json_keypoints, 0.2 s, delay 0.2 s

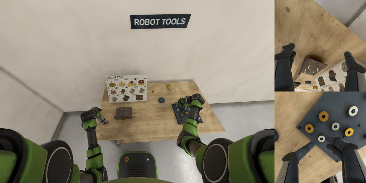R 545 -417 62, 0 0 -100, -58 -82 0, 30, tips 0 -24 145, 12 23 147, -12 23 147. L 447 305 98, 13 -22 -97, 86 50 0, 126, tips 0 75 145, 12 -74 147, -12 -74 147. Base. Head 0 52. Camera 109 -1 889, 62 0 -79, 0 -100 0
{"right": {"points": [545.0, -417.2, 182.3, 559.5, -396.8, 62.3, 530.7, -437.7, 62.3], "thumb": [0.0, -24.0, 145.4], "index": [11.5, 23.2, 146.7], "middle": [-11.5, 23.0, 146.8]}, "left": {"points": [430.7, 332.2, 214.0, 509.7, 342.3, 98.3, 383.6, 268.6, 98.0], "thumb": [0.0, 75.2, 145.4], "index": [11.5, -74.1, 146.5], "middle": [-11.5, -74.1, 146.5]}, "base": [0.0, 0.0, 0.000], "head": [0.001, 0.901]}

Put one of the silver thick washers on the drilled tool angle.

{"right": {"points": [544.8, -419.0, 174.1, 559.4, -398.4, 54.1, 530.4, -439.7, 54.1], "thumb": [0.0, -24.6, 145.4], "index": [11.5, 23.7, 146.8], "middle": [-11.5, 23.8, 146.9]}, "left": {"points": [430.8, 332.3, 213.3, 509.8, 342.2, 97.5, 383.6, 268.6, 97.4]}, "head": [-0.001, 0.901]}
